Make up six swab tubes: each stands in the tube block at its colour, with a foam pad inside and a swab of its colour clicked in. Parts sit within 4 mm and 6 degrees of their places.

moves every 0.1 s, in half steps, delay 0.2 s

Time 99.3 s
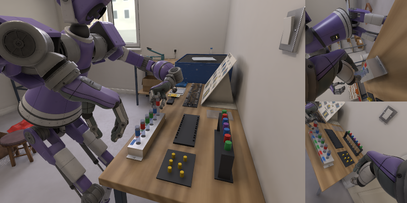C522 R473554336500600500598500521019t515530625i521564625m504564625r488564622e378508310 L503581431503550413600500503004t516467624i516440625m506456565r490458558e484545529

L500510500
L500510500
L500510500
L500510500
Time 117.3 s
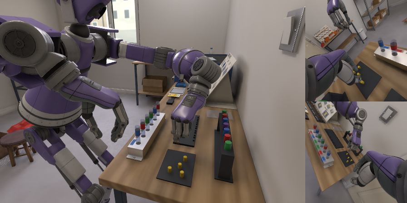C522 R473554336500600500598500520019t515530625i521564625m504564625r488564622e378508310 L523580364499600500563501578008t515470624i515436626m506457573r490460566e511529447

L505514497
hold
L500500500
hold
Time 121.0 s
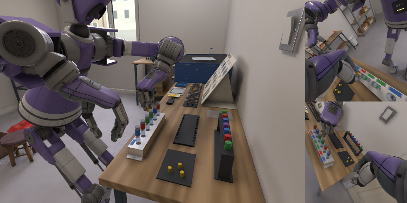C522 R473554336500600500598500520019t515530625i521564625m504564625r488564622e378508310 L493566397501600500574500567000t515465624i516444626m506456563r490458556e515523484

hold
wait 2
L497500500
L497502500
L497506500
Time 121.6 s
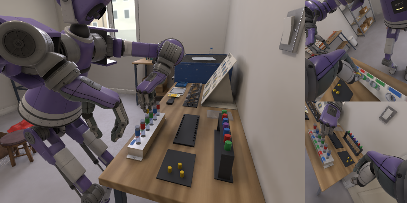C522 R473554336500600500598500521019t515530625i521564625m504564625r488564622e378508310 L493567397500600500575500567000t515465624i516444626m506455563r489457556e515524484

L497508500
L500508500
hold
L500504500
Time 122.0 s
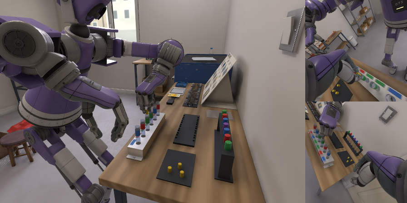C522 R473554336500600500598500521019t515530625i521564625m504564625r488564622e378508310 L493568397500600500575500567000t515465624i516444626m506455563r489457556e515525484

L500504500
L500504500
L500504500t503488496
L500508500
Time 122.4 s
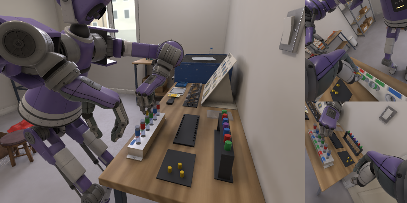C522 R473554336500600500598500521019t515530625i521564625m504564625r488564622e378508310 L493569397500600500575500567000t515465624i516444626m506455563r489457556e515525484

L500508500
hold
hold
hold
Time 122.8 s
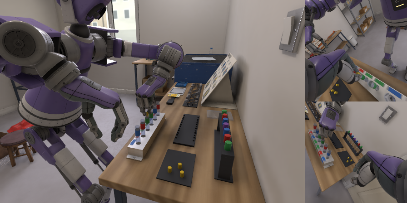C522 R473554336500600500598500521019t515530625i521564625m504564625r488564622e378508310 L493570397500600500575500567000t515465624i516444626m506455563r489457556e515526484

L500500500498498501500t501494498i501506498
L500500500498496501500t499500500i500501500
L500500500500494500500t500501500i500499500
L500500500500494500500t501501500i500498500
L500500500500494500500t501502500i500498500
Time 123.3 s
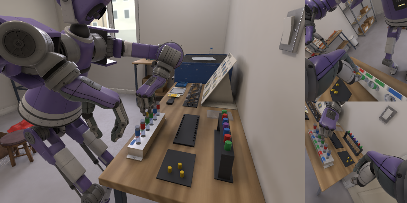C522 R473554336500600500598500521019t515530625i521564625m504564625r488564622e378508310 L493570397500600500573500569002t515467624i516443626m506455563r489457556e515526485

L502498499500494500500t500502500i499497500
L504486495t500504500i499496500
L510476486500498500500t500502500i499495500m500500502r500501504
L527484459500496500500m500501507r501502506
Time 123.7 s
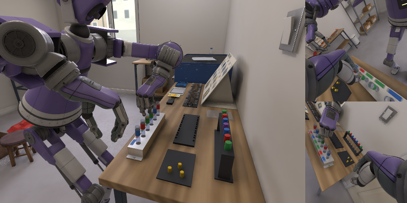C522 R473554336500600500598500521019t515530625i521564625m504564625r488564622e378508310 L493569396500600499570501571006t515469624i515440626m506455563r489457556e515525485

L544500430500496500500m500500505r501503507e506492432
L551512415500496500500m500500503r500501505
L553518412500494500500m500501504r500500504
L554524413499492498500
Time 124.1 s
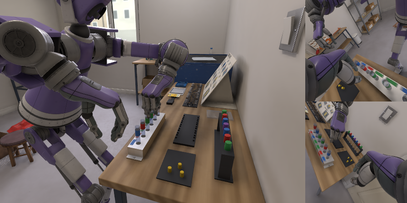C522 R473554336500600500598500520019t515530625i521564625m504564625r488564622e378508310 L501568384499600500568501573009t515470624i515436626m506456568r490460563e516524473

L552526417500494497500m500501504
L552534417500494497500
L549538424499494498500m500499502
L541542437499494498500
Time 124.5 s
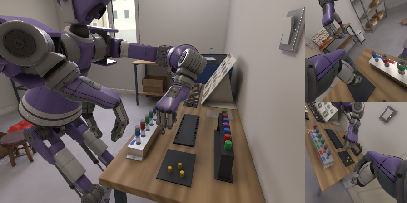C522 R473554336500600500598500521019t515530625i521564625m504564625r488564622e378508310 L512574366499600501565500576008t515470624i515436626m507457573r490459566e513527453

L531540454
L519534472498496497500
L508524487
L504514495
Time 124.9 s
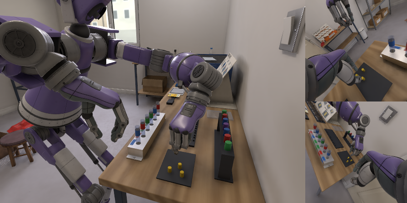C522 R473554336500600500598500521019t515530625i521564625m504564625r488564622e378508310 L519582355499600500562500578009t515470624i515436626m507457574r490459566e507530438

hold
hold
hold
L498514501
L496530501
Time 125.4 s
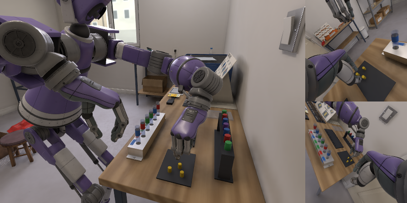C522 R473554336500600500598500521019t515530625i521564625m504564625r488564622e378508310 L520584354500600500562500579009t515470624i515436626m507456574r490459566e506531437

L497540500e495512493
L500540500
L500530500
L498520501
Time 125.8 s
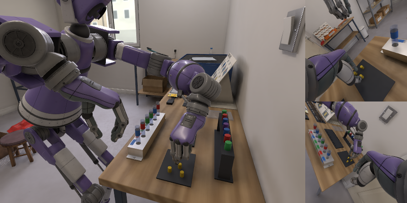C522 R473554336500600500598500521019t515530625i521564625m504564625r488564622e378508310 L519590354500600500562500579009t515470624i515436626m507456574r490459566e505533437

L500510500
hold
hold
hold
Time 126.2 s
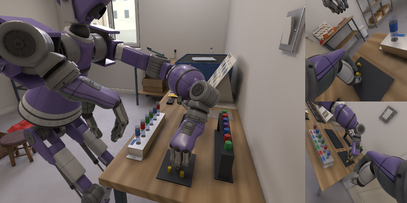C522 R473554336500600500598500521019t515530625i521564625m504564625r488564622e378508310 L519594355500600500562500579009t515470624i515436626m507456574r490459566e504535436

L500498500500498500500t500496500i501507499
L500498500500496500500
Lt500496500i501506500
Lt500496500i501504500
Li500504500
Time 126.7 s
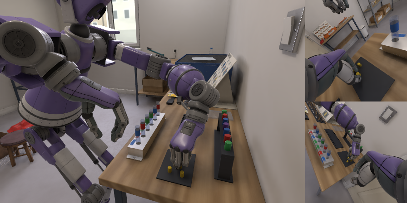C522 R473554336500600500598500521019t515530625i521564625m504564625r488564622e378508310 L519594355500600500560500580003t515467624i516442625m507456574r490459566e505535437

L500498500t500498499i500503499
L500484500t500493498i501508497m500500498r500500498
L500468503500502500500t501488496i502512495m500500497r500500497
L494446519500506500500m500500497
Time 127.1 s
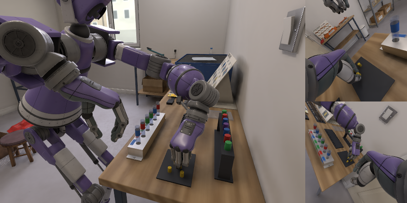C522 R473554336500600500598500521019t515530625i521564625m504564625r488564622e378508310 L519593355500600500560500580001t515466624i516443626m507456574r490459566e505534437

L485428538500512500500t501487496i502511496m500500497r500500497
L475428562500516500500m500500497r500500497
L466438580501518502500m500500497e535472585
L463450590501518502500m500500497r500500497e529476590
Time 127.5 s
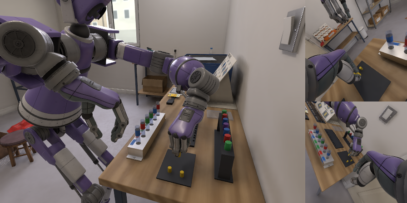C522 R473554336500600500598500521019t515530625i521564625m504564625r488564622e378508310 L517580360501600499565500576000t515465624i516445625m507456570r490459562e511529448

L461456594501518502500e520482591
L460464596501518502500i502512496m500500497r500499497e513490588
L461470598501518502500e508492587
L460474599501518502500m500500497r500499498e502494587
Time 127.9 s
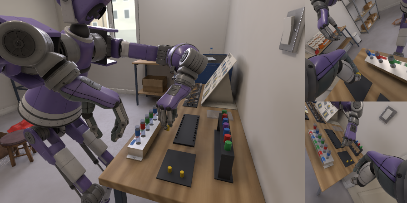C522 R473554336500600500598500521019t515530625i521564625m504564625r488564622e378508310 L509570379501600499575500567000t515465624i516444625m507456567r490459559e516525468

L459478598501518502500e497492586
L460486589502516503500
L469494573502512503500t502488496m500499499r500499499
L481510545501508502500
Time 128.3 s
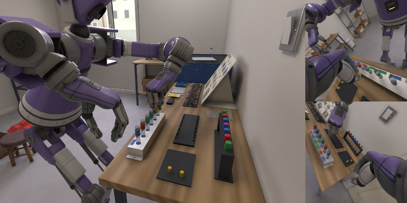C522 R473554336500600500598500521019t515530625i521564625m504564625r488564622e378508310 L500564400502600499582499557000t515465624i517444625m507456564r490458556e515523486

L494520516
L498516501
L499506498501500502500
hold
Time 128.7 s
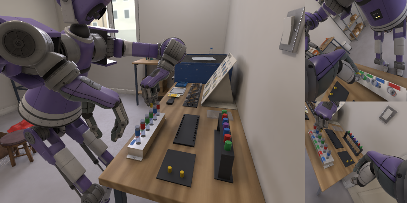C522 R473554336500600500598500520019t515530625i521564625m504564625r488564622e378508310 L497567408501600499585500553000t516465624i517444626m507455563r490457556e514525491

hold
hold
L498500497
L498502497
L499506498
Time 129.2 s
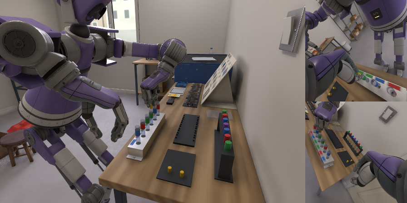C522 R473554336500600500598500521019t515530625i521564625m504564625r488564622e378508310 L496567408500600500585500553000t516465624i517444626m507455563r490457555e514525491

L500508500
L500506500
L500506500
hold
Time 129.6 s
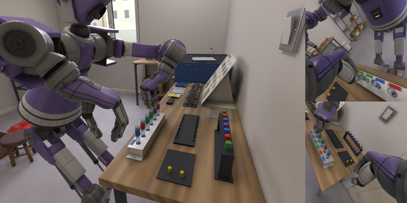C522 R473554336500600500598500521019t515530625i521564625m504564625r488564622e378508310 L496568408500600500585500553000t516465624i517444626m507455563r490457555e514526490

L502504499
L502504499
L500506500
L498508501
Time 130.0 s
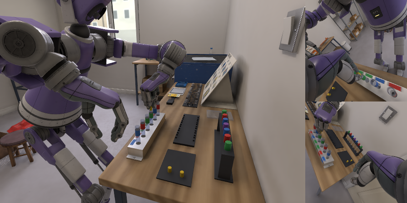C522 R473554336500600500598500521019t515530625i521564625m504564625r488564622e378508310 L496569408500600500585500553000t516465624i517444626m507455563r490457555e514527490

hold
L500504500
hold
L500500500
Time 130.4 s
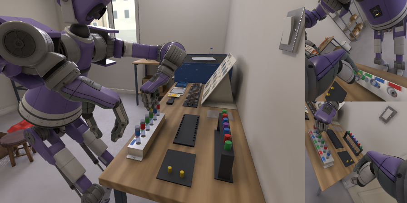C522 R473554336500600500598500521019t515530625i521564625m504564625r488564622e378508310 L496570408500600500585500553000t516465624i517444626m507455563r490457555e514527491

hold
Lt501494498i501506498
L500500500500496500500t500501500i500501500
L500500500500494500500i500499500
L500500500500494500500t500501500i500498500
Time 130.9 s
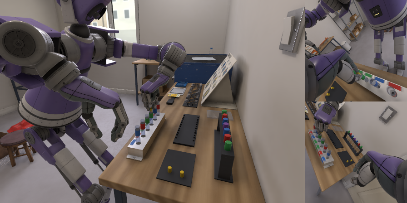C522 R473554336500600500598500521019t515530625i521564625m504564625r488564622e378508310 L496570408500600500584500554001t516466624i517444626m507455563r490457555e514527491

L500500500500494500500t500501500i500498500
L500500500500494500500t500502500i499497500
L501494494t500504500i499494500m500502503r500501504
L504480485500496500500t500503500m500502505r500501505
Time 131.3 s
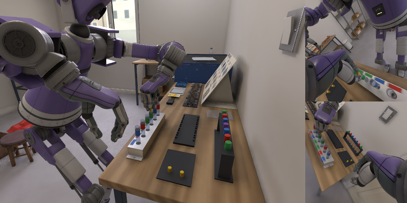C522 R473554336500600500598500521019t515530625i521564625m504564625r488564622e378508310 L496570408500600500582500557004t515468624i516441626m507455563r490457555e513527492

L511478460500494500500t500501500m500501507r500501506e509484464
L519492423500490500500r500501505e513486432
L526508398500486500500r500501505
L529516392500486500500m499500502r500501504
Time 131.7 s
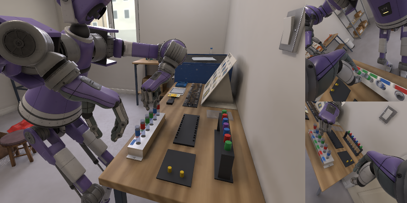C522 R473554336500600500598500520019t515530625i521564625m504564625r488564622e378508310 L498567399500600500579500561009t515470624i516436626m507457570r490459562e515525484

L531520390499486498500m499500502
L530524393499484498500m500500502
L528528394499484498500m500500502e484504404
L527534396499484498500m500500502e476502404
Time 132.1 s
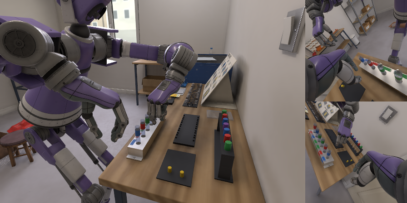C522 R473554336500600500598500521019t515530625i521564625m504564625r488564622e378508310 L505571376500600500572500570008t515470624i516436626m506457572r490460566e515527462

L524538402499486498500
L522542416499488498500
L516540440499490498500
L510532469499492498500
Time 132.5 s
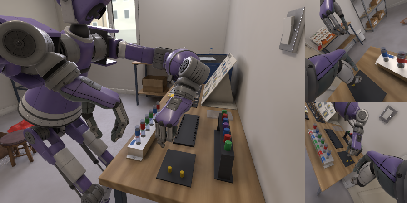C522 R473554336500600500598500520019t515530625i521564625m504564625r488564622e378508310 L510579355499600501565500576008t515470624i516436626m506457574r490460566e509529441

L505522487
hold
L500502500499500498500
hold
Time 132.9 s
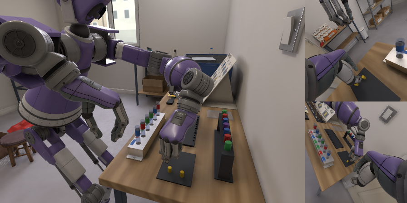C522 R473554336500600500598500521019t515530625i521564625m504564625r488564622e378508310 L512584351499600500562500579008t515470624i516436626m506457574r490460566e506531436

hold
L500514500
L498528501
L497538500
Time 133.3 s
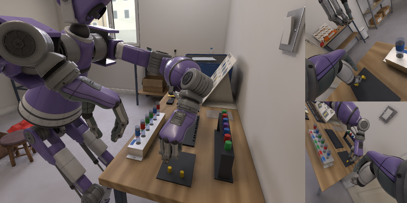C522 R473554336500600500598500521019t515530625i521564625m504564625r488564622e378508310 L512585351500600500562500579008t515470624i516436626m506457574r490460566e506531437

L499538498
L500532500
L500520500
L500510500
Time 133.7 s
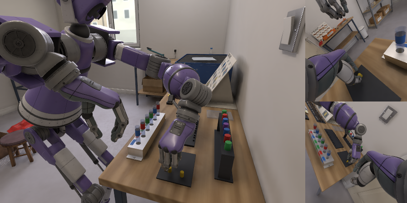C522 R473554336500600500598500521019t515530625i521564625m504564625r488564622e378508310 L511592351500600500562500579008t515470624i516436626m506457574r490460566e504536436

hold
hold
hold
L501500502500498500500t500496500i500506500
L498500501500496500500
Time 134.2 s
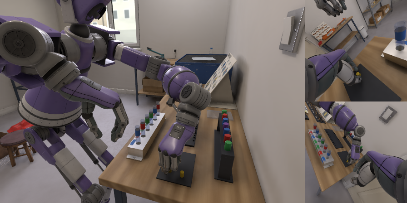C522 R473554336500600500598500521019t515530625i521564625m504564625r488564622e378508310 L511594351500600500562500579008t515470624i516436626m506457574r490460566e504536436

Lt500496500i501507499
Lt500496500i501507499
L500500500t500496500
L500498500t500497499i500503499
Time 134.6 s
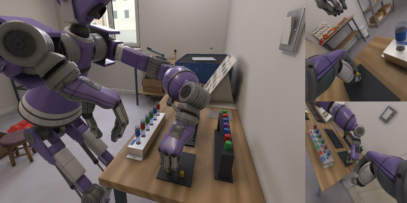C522 R473554336500600500598500521019t515530625i521564625m504564625r488564622e378508310 L511594351500600500560500580001t515466624i516443626m506457574r490460566e504536437

L500486500t500492497i501507497m500500498r500500498
L500468503t501488495i502512495m500500497r500500497
L498448521500502500500m500500497e525470532
L496432542500506500500t501488496i502512496m500500497r500500497e535462553
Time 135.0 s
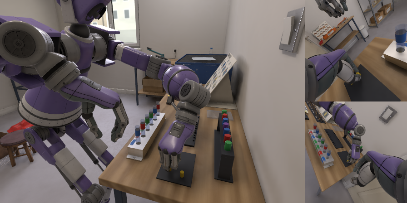C522 R473554336500600500598500521019t515530625i521564625m504564625r488564622e378508310 L511591351500600500561500580000t515465624i516444625m506457572r490460564e505535437

L491432567500508500500m500500497r500500497e539466576
L487440582500508500500m500500497e534476591
L485450594501508502500m500500497r500500497e529480597
L483460600501508502500e523482599
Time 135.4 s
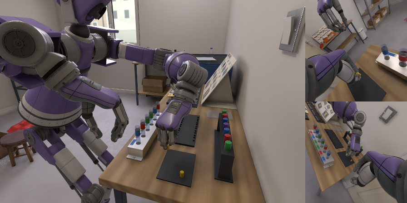C522 R473554336500600500598500521019t515530625i521564625m504564625r488564622e378508310 L509577364501600499564500577000t515465624i516444625m506457569r490459561e513528453

L485466604501508502500m500500497r500499497
L487470602501508502500
L486472605501508502500m500500497r500499498
L483476608501508502500e493490598
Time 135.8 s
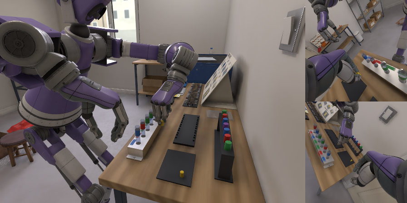C522 R473554336500600500598500521019t515530625i521564625m504564625r488564622e378508310 L506569385501600499568500573000t515465624i516444625m506456566r490459557e516525474

L484480609501508502500e486490598
L484484606501508502500t502488497m500499499r500499499e479492595
L485490594501508502500e475498583
L489498579501508502500e477498568
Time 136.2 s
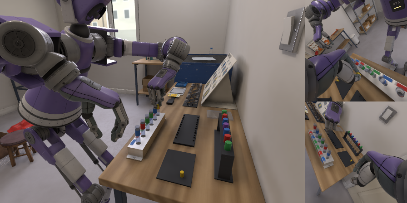C522 R473554336500600500598500521019t515530625i521564625m504564625r488564622e378508310 L502564408501600499572500569000t515465624i516444625m506456564r490458556e513523495

L494512543
L499520516
L500514503
L500506500
